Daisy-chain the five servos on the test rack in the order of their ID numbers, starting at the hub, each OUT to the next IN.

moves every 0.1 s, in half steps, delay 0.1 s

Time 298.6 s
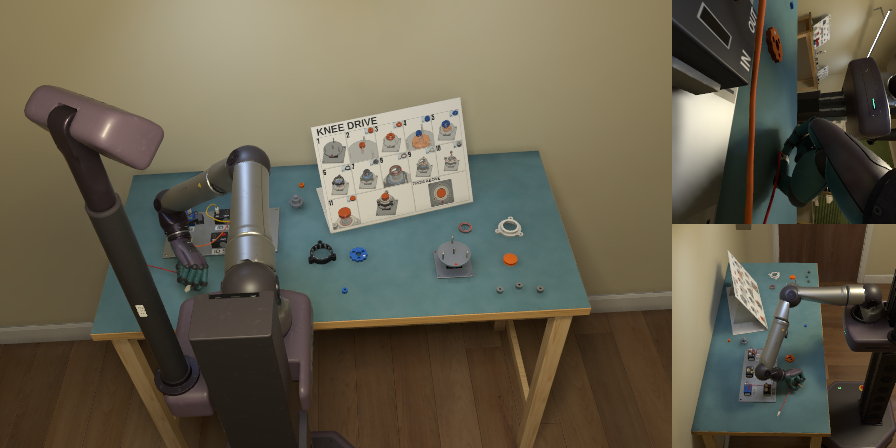C546 R376852537472577443585491447000t518535606i519554608m506543564r490541557l479540552e429759552

R505464510510496495500m500501499r500502499
R507466514518492491500
R507468516525486487500
R507470518531484484500
R507472520535482482500
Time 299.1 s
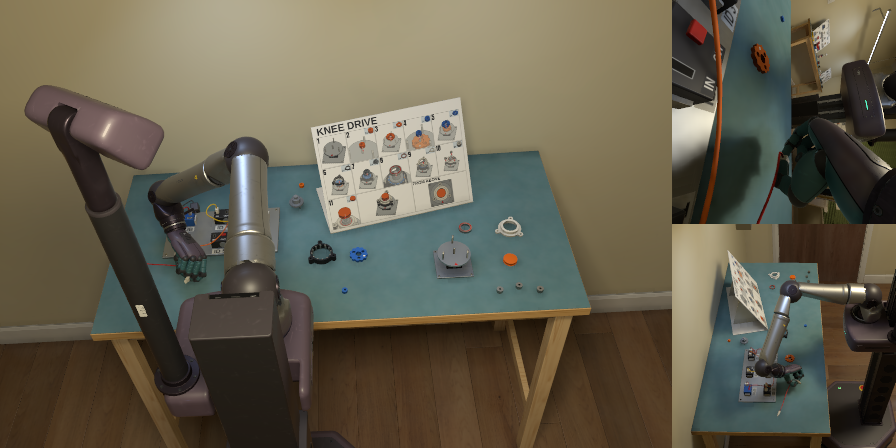C546 R376846539476582447586492449000t517535606i519554608m506545563r490543556l478541551e428751551

R507472522539482482500
R509474524539482484500
R511476525539482484500
R513480527539482484500
R513482527539482486500
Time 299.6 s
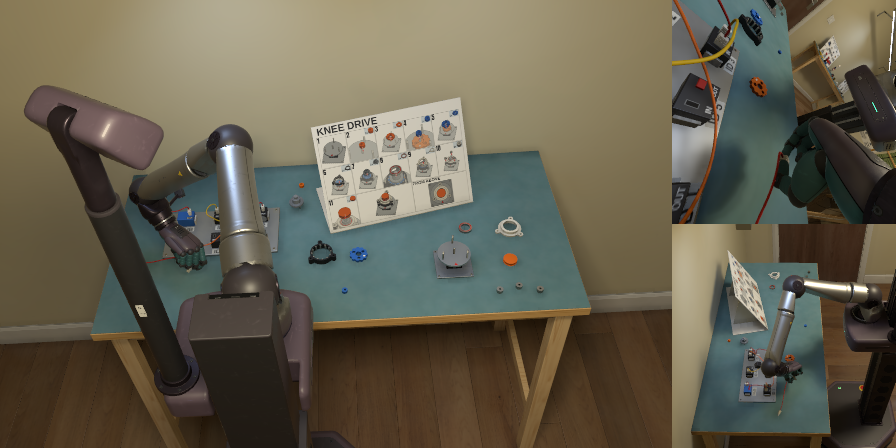C546 R378841545493595468590493458000t517535606i519554608m506545563r490543556l478541551e421739547

R513484529541482488500
R515486529541482488500
R515488529541482488500
R514490531541482488500
R514492531541482490500
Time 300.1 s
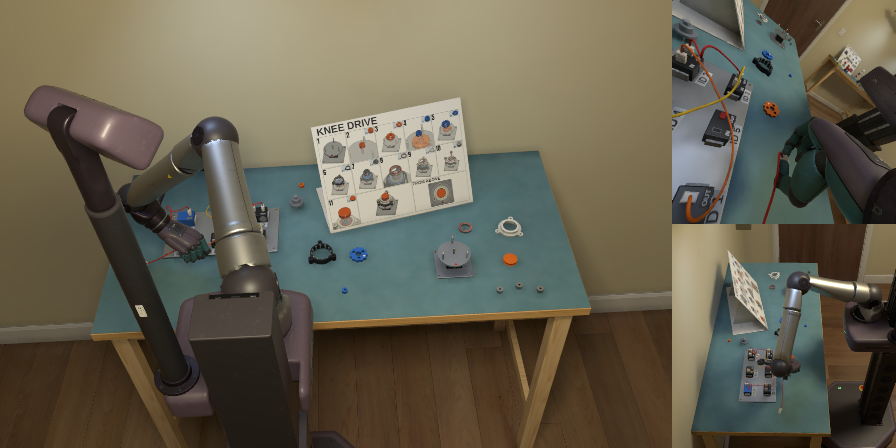C546 R382838553506600499595494469000t517535606i519554608m506545563r490543556l478541551e416731543

R516494531540484492500
R516496531540484494500
R516498531542484494500
R517498529542482494500
R517500529542482494500
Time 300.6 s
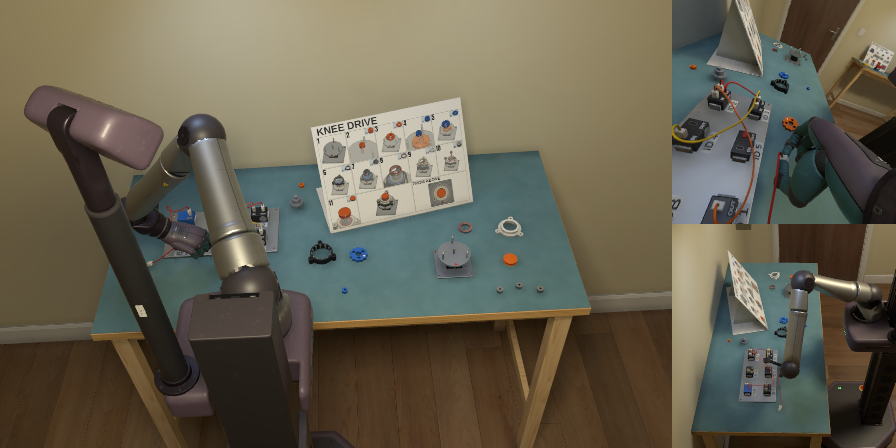C546 R385837561511595529598495480000t517535606i519554608m506545563r490543556l478541551e410726539

R519502529542482496500
R518504531542484496500i501494497l500501500
R518506531542484498500
R515510527542484498500t501506498i501493497
R513516519540484500500i501494497
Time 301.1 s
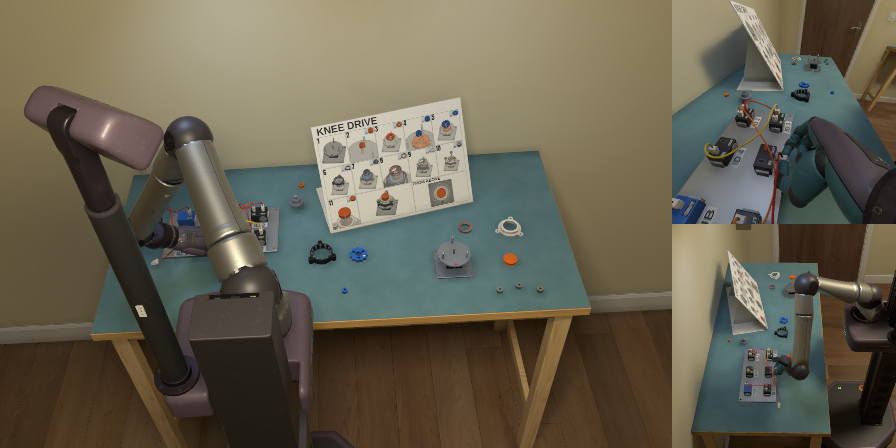C546 R388837569508581558600496491000t517535606i519554608m506545563r490543556l478542551e404725535

R507518510536486500500i501493496
R506514504530488502500i501494496
R504510500520492501500
R502504498512496501500
R502502498
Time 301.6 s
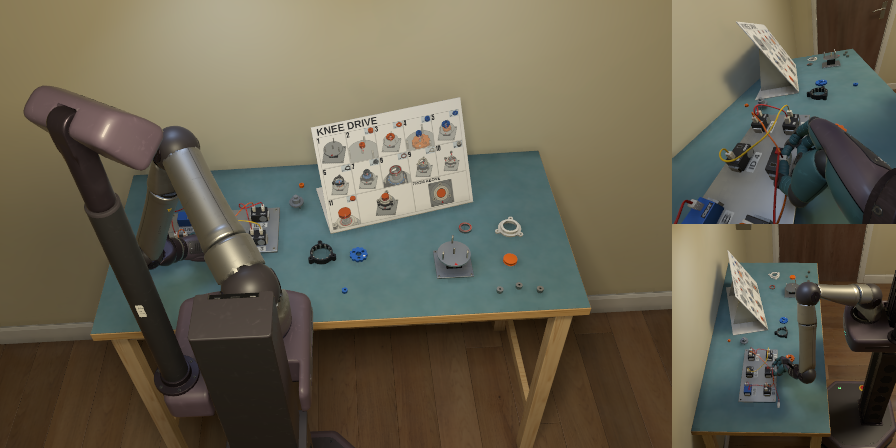C546 R389840573502565576600497500000t517535606i519554609m506545563r490543556l478542551e396729534

hold
hold
hold
hold
R502492500
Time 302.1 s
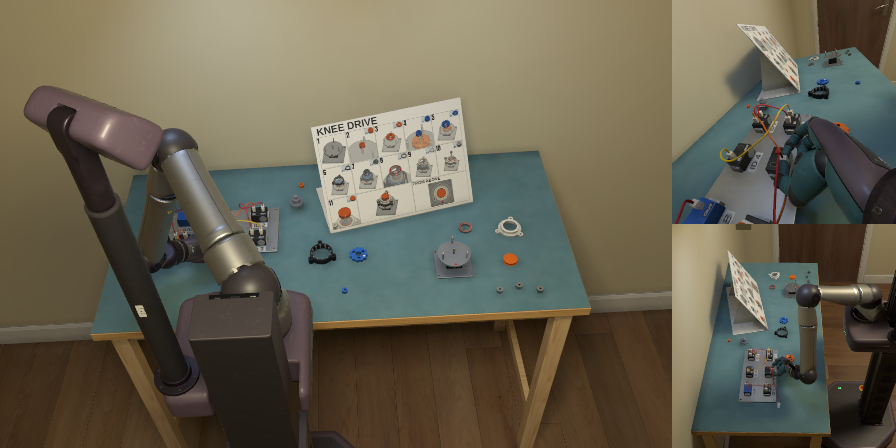C546 R389840573501563577600497500000t517535606i519554609m506545563r490543556l478542551e395730534

R502486504500502502500
R501486512500506504500
R501490520500508506500
R501498524500508508500
R501504524500508508500
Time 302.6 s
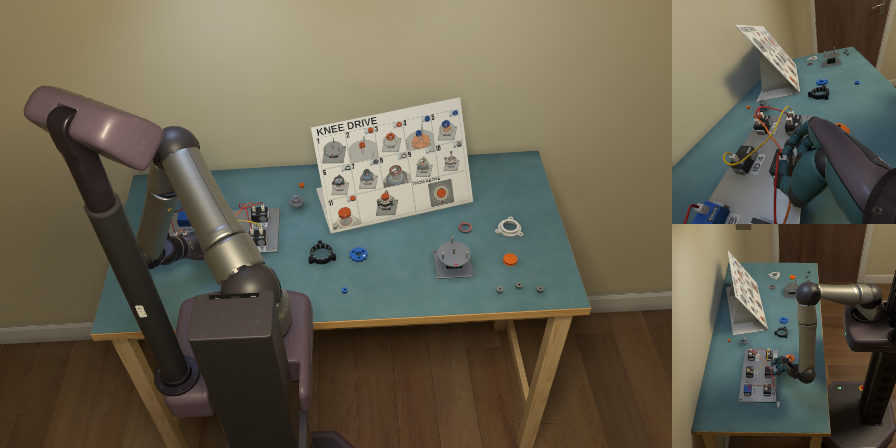C546 R389838574502563577600499499000t517535606i519554609m506545563r490543556l478542551e397729534

R501508518500506506500
R501510512500504504500
R502510506
R502508502
R502506500500500502500
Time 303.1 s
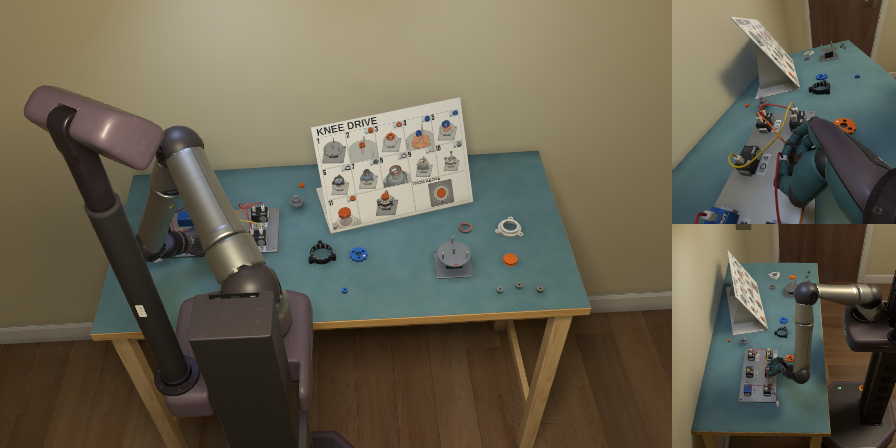C546 R389840579503564577600503494000t517535606i519554609m506545563r490543556l478542551e398730535

R502506500
hold
R502504500
hold
hold
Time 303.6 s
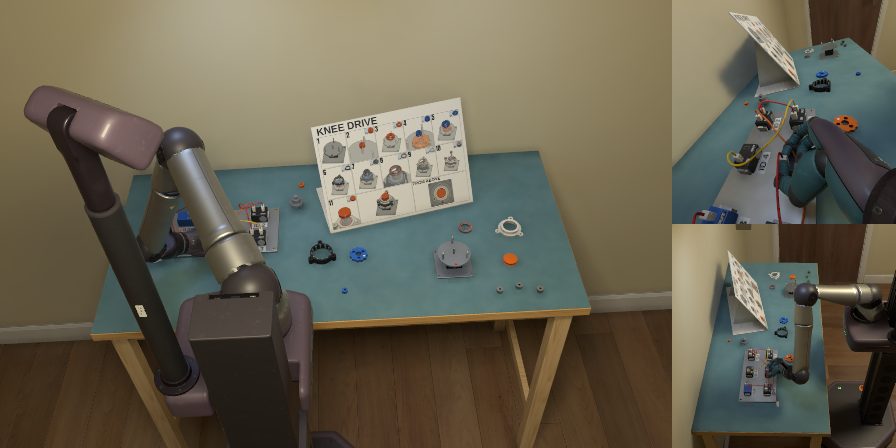C546 R389841579503564577600504494000t517535606i519554609m506545563r490543556l478542551e398732536

Ri501493496
hold
hold
R502502498500498500500t501510495i502490494m500500501r499500500
R502504498500494500500t502515492i503486491
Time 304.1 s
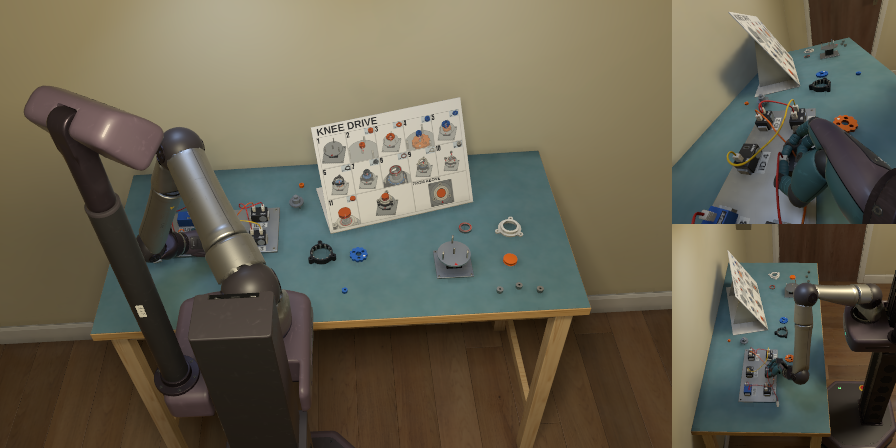C546 R389842579502564577600504494000t517535606i519554608m506545563r490543556l478542551e398732536

R502506498500482500500t503517491i504484489
R504506500500476500500t503519489i503483487
R502506498500488500500t503520488i504482486m500500499
R500506498500506500500
R500506498500514500500
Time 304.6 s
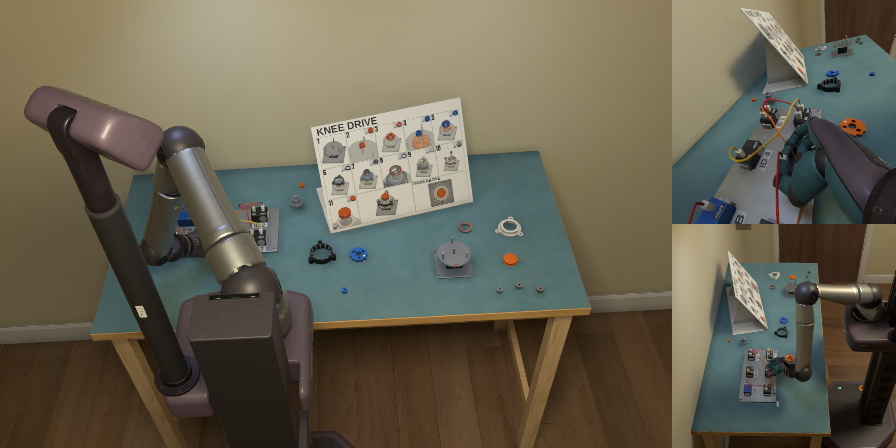C546 R389842579495564577600503503000t518535606i519554608m506545563r490543556l478542551e398730535

hold
R500504498
hold
hold
hold
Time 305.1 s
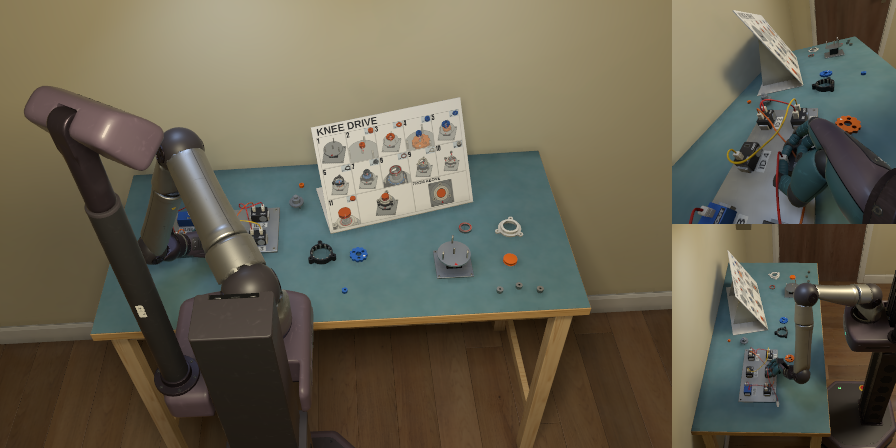C546 R389842579500564577600503498000t518535606i519554608m506545563r490543556l478542551e398732536

hold
hold
hold
hold
hold
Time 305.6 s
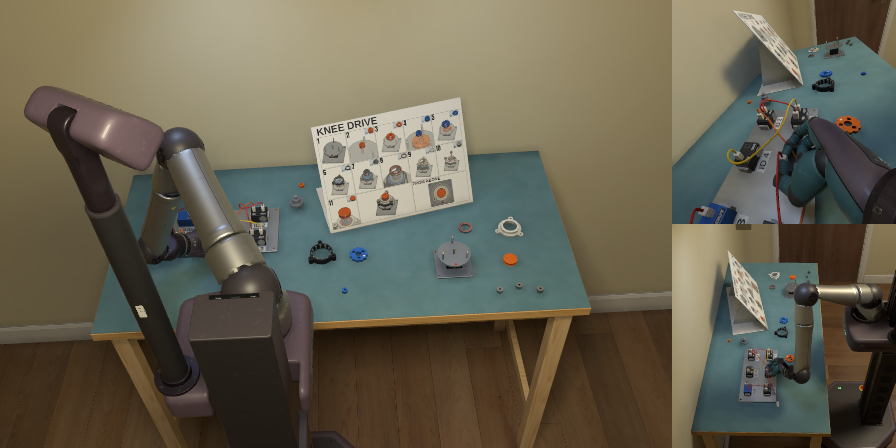C546 R389842579500564577600503497000t518535606i519554608m506545563r490543556l478542551e398732536

hold
hold
hold
hold
hold
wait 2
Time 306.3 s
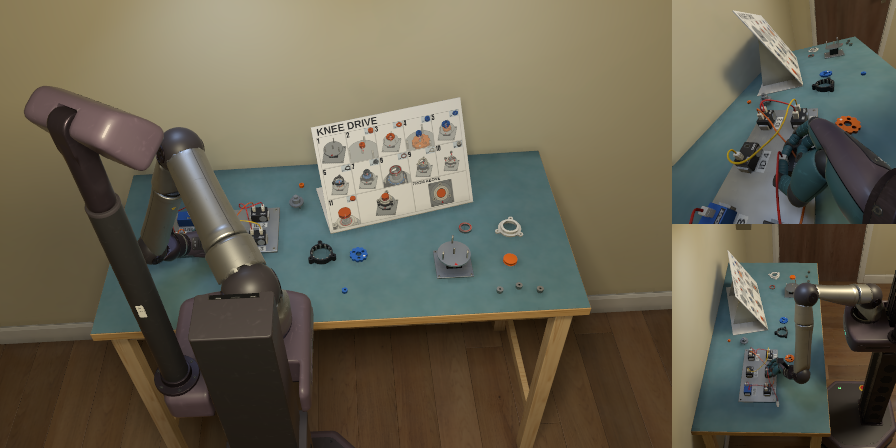C546 R389842579500564577600503497000t518535606i519554608m506545563r490543556l478542551e398732536

hold
hold
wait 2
R502500498t501519489i504482487
R502496498t501517490i503484489
R502494498t501516491i503485490
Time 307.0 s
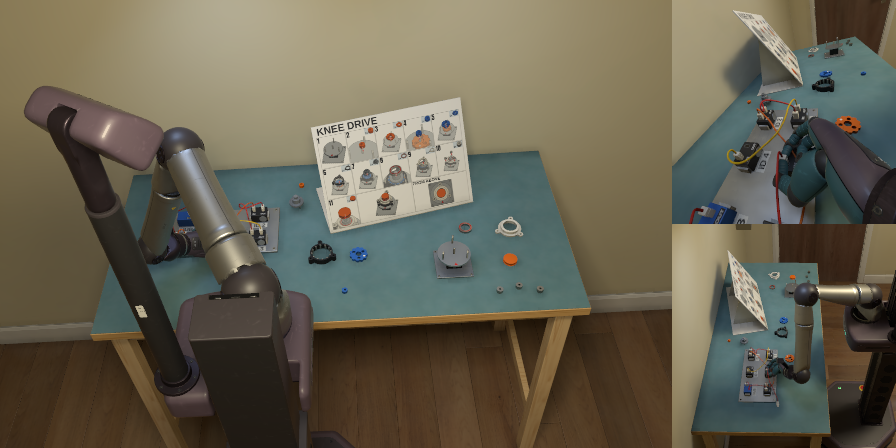C546 R389842579500564577600503498000t518535606i519554608m506545563r490543556l478542551e398732536

R504492498t501515492i503486490
Rt501511495i502489493m500501500r500501499
Rt500507497i501493496
hold
hold
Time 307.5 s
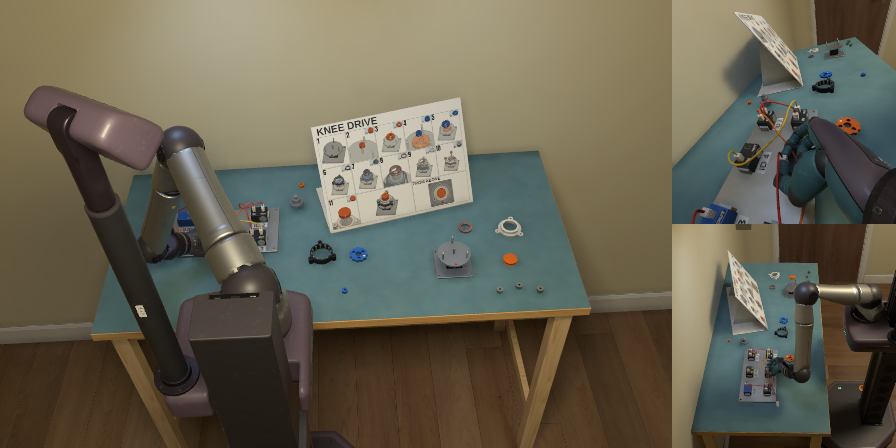C546 R389841579500564577600503498000t518535606i519554609m506545562r490543556l478542551e398731535

R502498498498502492500
R502500500497506486500
hold
R500502500
R502504498
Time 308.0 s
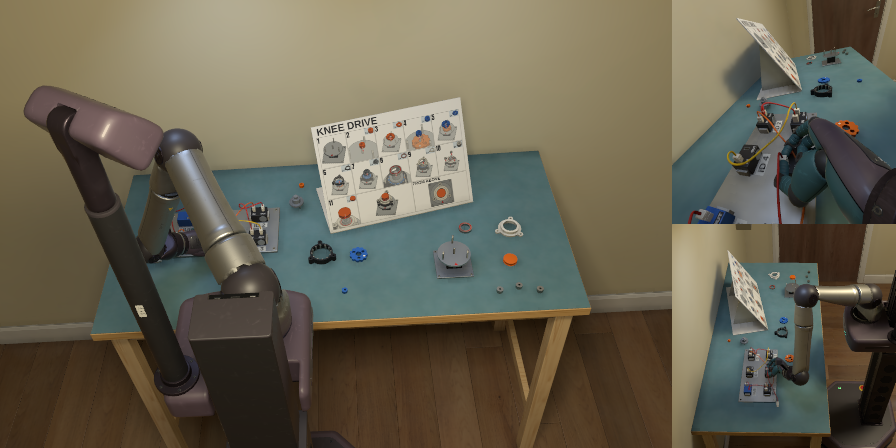C546 R390841579505565576600497495000t517535606i519554609m506545563r490543555l478542551e397732535

R502506498
R502506498
Ri502492495
R502504498t501509496i502491495
Rt501510495i501490494
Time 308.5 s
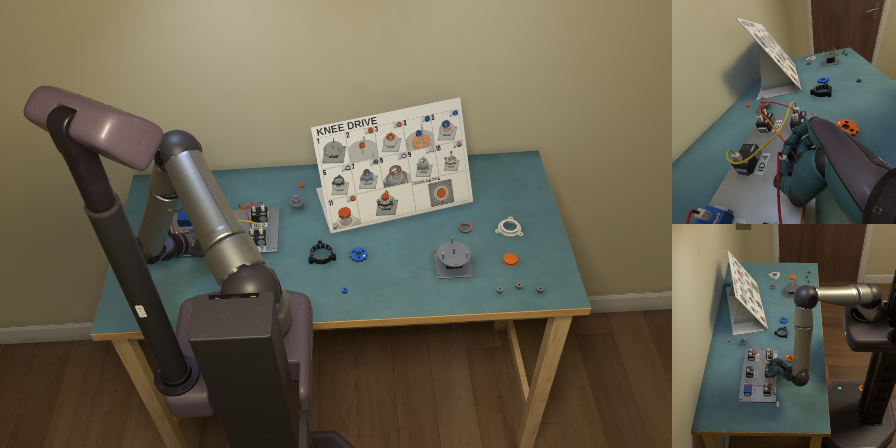C546 R389842579506565576600497495000t518535606i520553609m506545563r490543555l478542551e396733536

Rt501511494i500490493
Rt501512494i499489493
Rt501513494
Ri500488492
Ri503488492
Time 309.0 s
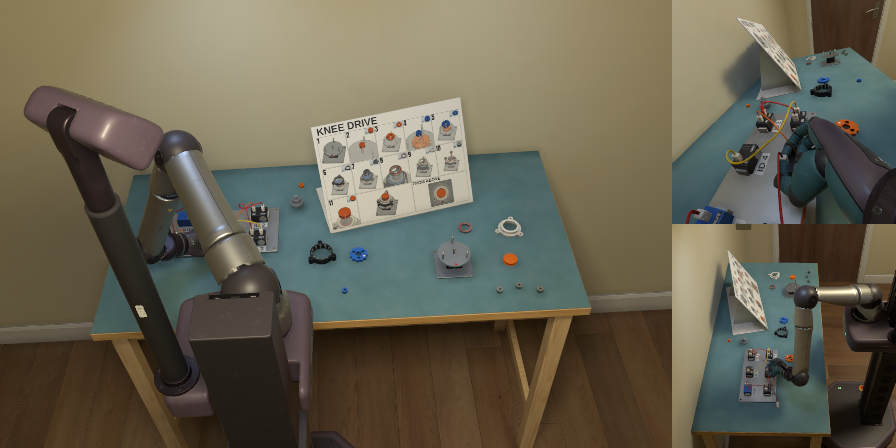C546 R390842579506565576600497495000t517535606i519553609m506545563r490543555l478542551e396733536

hold
hold
hold
R502500498t502515492i503486490
R502498498t502520488i504482486
R502498496t503520488
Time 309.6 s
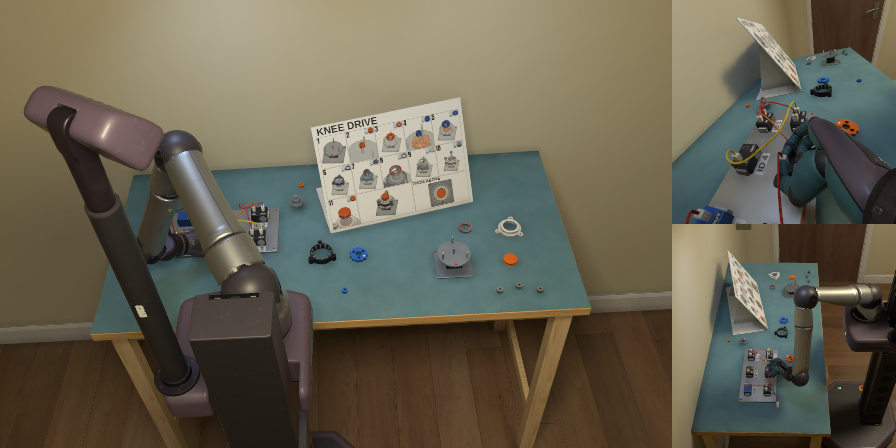C546 R390842579506565576600497495000t517535606i519554609m506545563r490543555l478542551e396733536

Ri504481486
hold
R504500496500498500500
R504502498500492500500i504481485
R504504498500486500500
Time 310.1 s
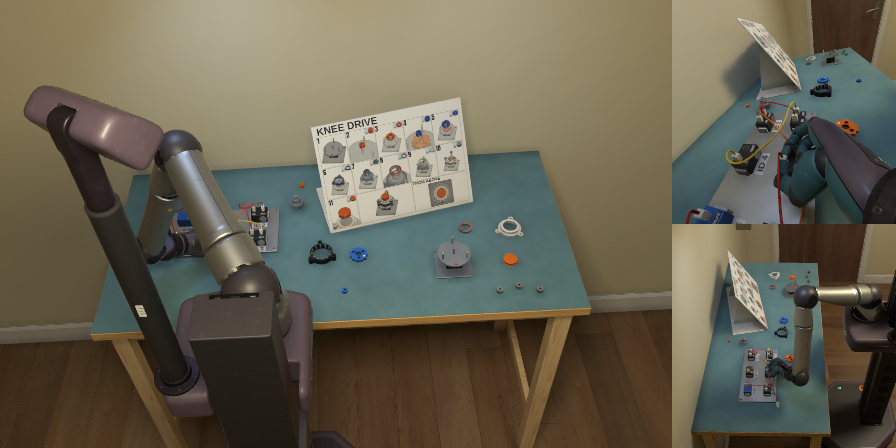C546 R390842579506565576600497495000t517535606i519553609m506545563r490543555l478542551e397733536

R502504498500492500500
R502504498500506500500
R500504498500520500500
R500504498500522500500
R500504498500508500500
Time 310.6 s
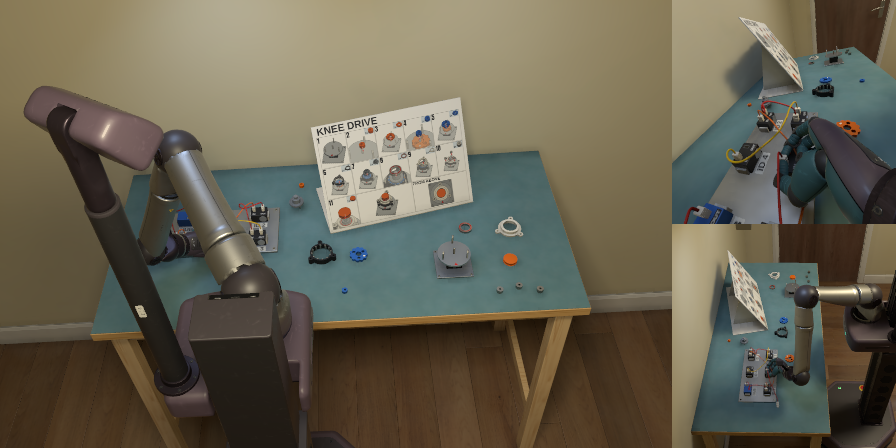C546 R390842579505565576600497495000t518535606i519553609m506545563r490543555l478542551e396733536

R502506498500492500500
R502506498500486500500
hold
R502504498
hold
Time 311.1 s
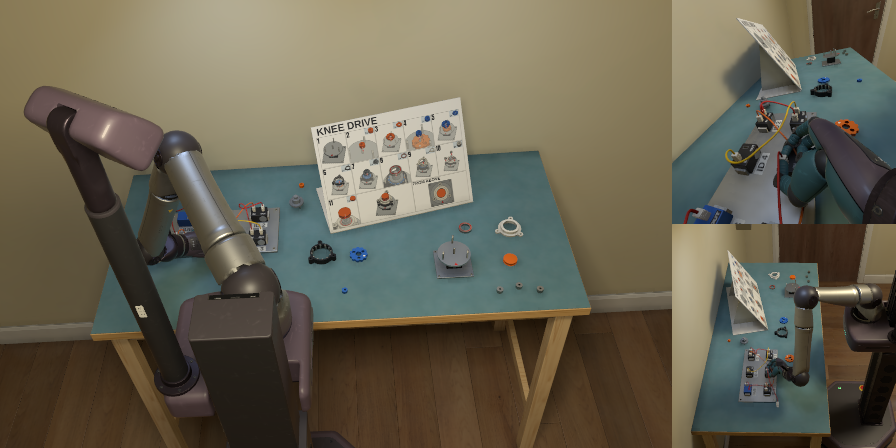C546 R390842579505564576600497496000t518535606i519553609m506545563r490543555l478542551e396734536

hold
R500504498500512500500
R500506498500522500500
R500506498500508500500
R502508498500484500500
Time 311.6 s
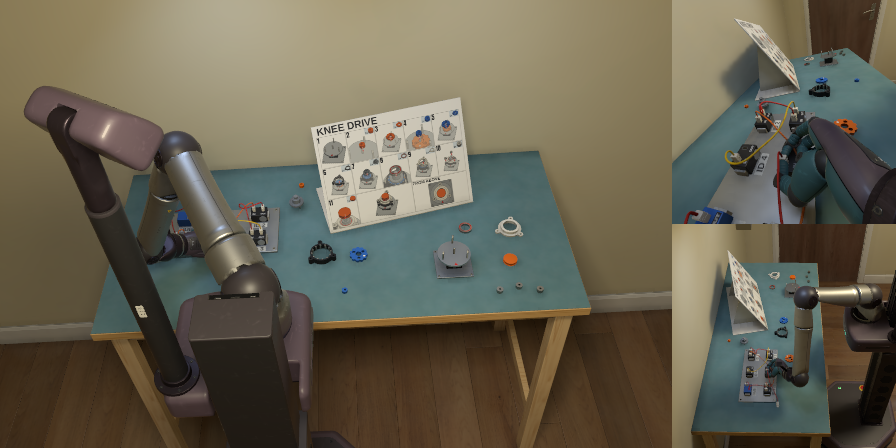C546 R390842579507564576600497493000t518535606i519553609m506545563r490543555l478542551e396734536

R504508498500462500500
R504508498500458500500
R502508498500480500500
R500510498500508500500
R500510498498530500500
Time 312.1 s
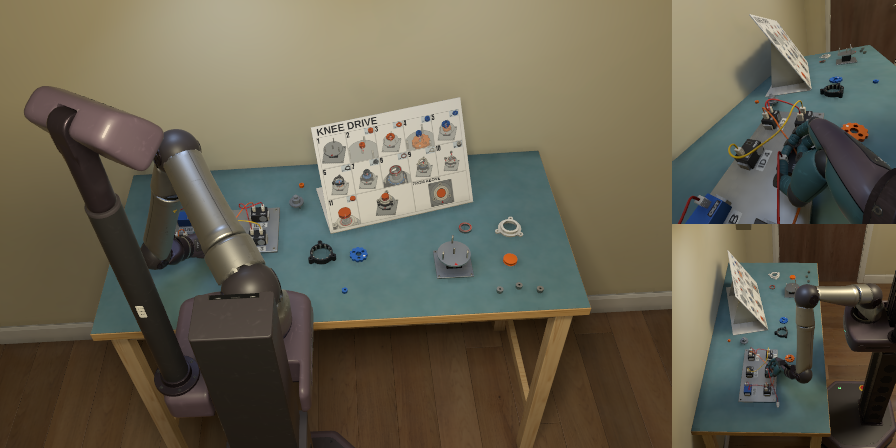C546 R389843579496564577600496508000t518535606i519553609m506545563r490543555l478542551e396732535

R498512498498536500500
R500512500498516500500
R502512500500490500500
R504510498500472502500
R504506498500472502500
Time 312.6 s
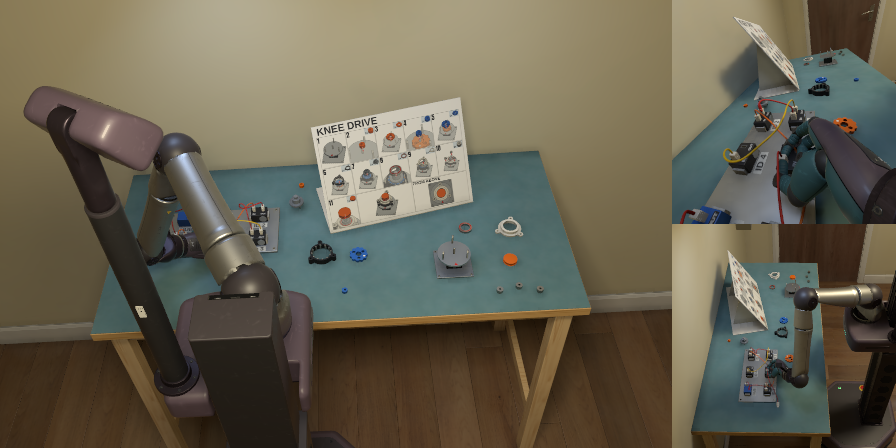C546 R390844579507565576600496494000t519535606i519553609m506545563r490543555l478542551e395735536

R502506498500488500500
R500506498500504500500
R500506498500510500500
hold
hold
